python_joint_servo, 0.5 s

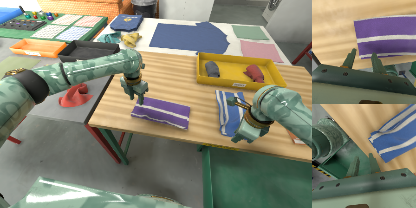R joints 41 49 -46 119 106 -130 37, 393 -250 934, 2 -1 -100, 89 -45 2, 28. L joints 74 33 -80 88 105 -106 64, 504 170 927, 0 0 -100, -41 -91 0, 44. Torso joints 376. Base. Head 10 52. Camera 127 13 1406, 61 11 -79, 17 -99 0
right.servo_j([0.720, 0.847, -0.807, 2.082, 1.849, -2.268, 0.647])
right.gripper.move(0.028)
left.servo_j([1.286, 0.572, -1.401, 1.538, 1.838, -1.845, 1.109])
left.gripper.move(0.044)
torso.move(0.376)
base.move(0.000, 0.000, 0.000)
head.move(0.173, 0.907)

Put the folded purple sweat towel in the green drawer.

right.servo_j([0.930, 0.615, -0.971, 1.847, 1.863, -2.289, 1.031])
left.servo_j([1.271, 0.544, -1.398, 1.479, 1.807, -1.811, 1.130])
